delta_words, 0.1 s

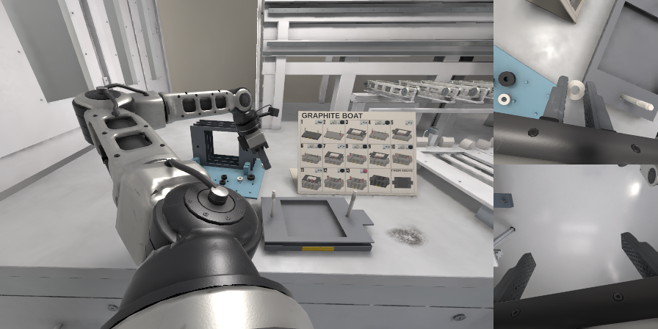R 244 236 -603, 0 100 0, -23 0 97, 110. L 59 286 552, 40 91 7, 17 0 -99, 21. Base. Head 77 28. Camera 1259, 0 47 88, 100 0 0

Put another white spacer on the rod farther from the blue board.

R right 0 L right 48 up 13 near 22 cw 8 close 21 B500500500 E499500
